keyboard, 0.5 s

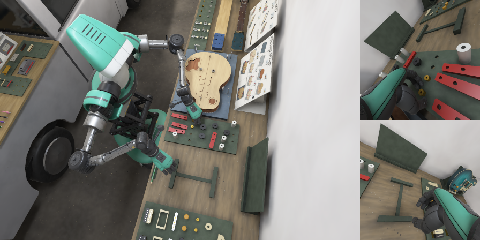R -143 1096 287, 0 100 1, 79 1 -61, 28, tips 15 25 124, 21 68 125, 4 69 125, -12 69 122, -27 71 109. L -15 1288 609, 0 100 0, -60 0 80, 30, tips 15 -24 124, 24 -69 125, 6 -70 125, -10 -40 66, -22 -39 59. Base. Camera 1303, -7 90 43, 100 8 0

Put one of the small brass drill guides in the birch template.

L> r1 w1 x12 thumb 0 -6 0 index 0 7 0 middle 0 8 0
